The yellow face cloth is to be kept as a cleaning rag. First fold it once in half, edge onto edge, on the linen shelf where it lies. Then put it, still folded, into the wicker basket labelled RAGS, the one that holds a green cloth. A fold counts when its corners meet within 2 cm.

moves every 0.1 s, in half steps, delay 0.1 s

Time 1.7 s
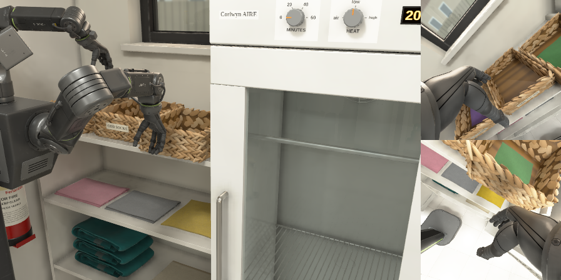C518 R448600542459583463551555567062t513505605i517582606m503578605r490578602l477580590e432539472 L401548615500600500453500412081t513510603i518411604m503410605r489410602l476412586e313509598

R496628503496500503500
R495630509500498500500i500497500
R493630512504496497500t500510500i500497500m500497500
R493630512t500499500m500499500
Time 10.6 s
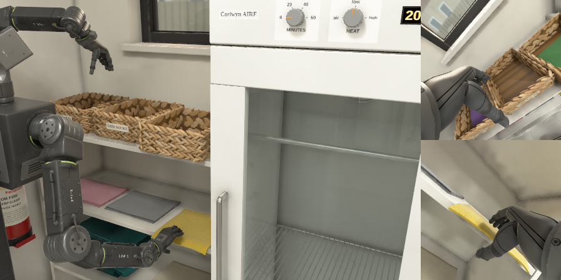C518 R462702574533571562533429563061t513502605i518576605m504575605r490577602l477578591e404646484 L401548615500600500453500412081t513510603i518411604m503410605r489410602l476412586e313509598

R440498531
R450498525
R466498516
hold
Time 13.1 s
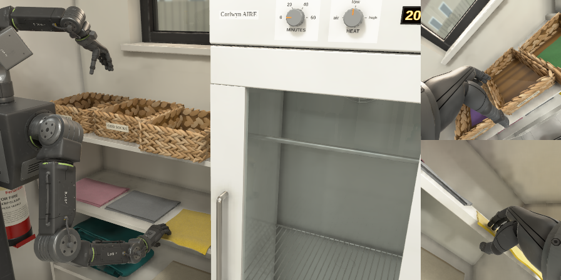C518 R452703581533571562533429562036t513516604i518565605m504565605r490562602l477563592e396649488 L401548615500600500453500412081t513510603i518411604m503410605r489410602l476412586e313509598

R498490499t500503500i500495500m500495500r500496500
R498490499t500504500i500495500m500495500r500495500l500495500
R498490499i500495500m500495500r500496500
R498490499t500504500i500495500m499495500r500495500l500495500
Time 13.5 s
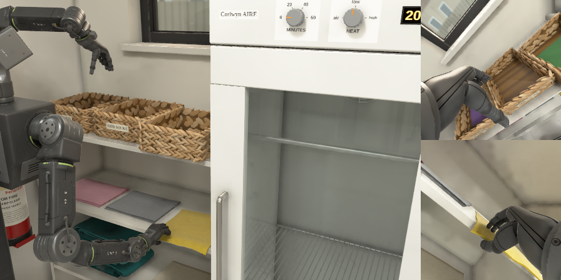C518 R452701581533571562533429563026t513520604i518559605m504559605r490557602l477558592e395648487 L401548615500600500453500412081t513510603i518411604m503410605r489410602l476412586e313509598

R497492501t500504500i500495500m499495500
R499492502t500504500i500495500m500495500r500496500l500496500
R498494504t500504500i500495500m500495500
R500494504t500504500i500495500m500495500r500496500l500496500
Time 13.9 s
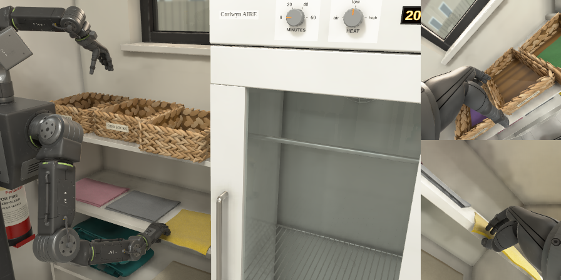C518 R452700581533571562533429563017t513524604i518554605m503553605r490552602l477554592e395648487 L401548615500600500453500412081t513510603i518411604m503410605r489410602l476412586e313509598

R500494504t500504500i500496500m500496500
R501494503t500504500i500494500m500495500r500495500l500495500
R501494503t500505500i500494500m500495500r500495500l500495500
R499494502t500505500i500494500m500494500r500494500l500495500
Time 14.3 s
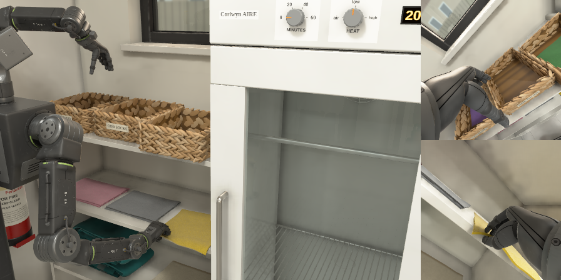C518 R452699582533571562533429562007t513528605i518548606m503548606r490548602l476549592e396648487 L401548615500600500453500412081t513510603i518411604m503410605r489410602l476412586e313509598

R499496502t500505500i500493499m500494500r500494500l501494500
Rt500507500i500492498m500493499r500494499l501494500
Rt500504499i499495499m500495499r500495499
Rt501513496i498491497m501494497
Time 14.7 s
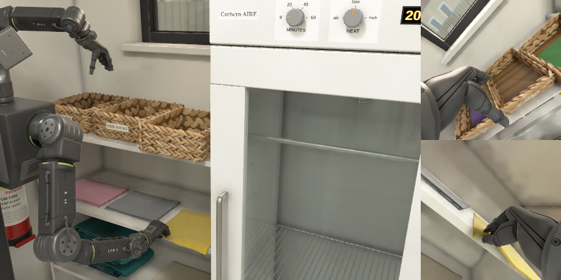C518 R452698583534570563533429562003t513529606i519544606m503545607r489542603l477541592e396648487 L400548615500600500453500412081t513510603i518411604m503410605r489410602l476412586e313509598

Rt502521492i498487495m501491496
Rt503524490i498485494m501490495
hold
R495500497t502523491r500499500
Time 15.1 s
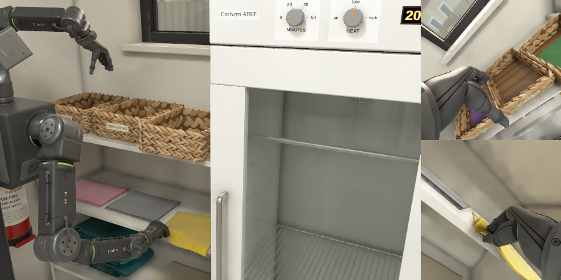C518 R452699583534570563533429562000t513531605i520542606m502543606r489539602l477540592e396648487 L400548615500600500453500412081t513510603i518411604m503410605r489410602l476412586e313509598

R492498493i495488495
R485494485
R481492476
R472488467i494489495
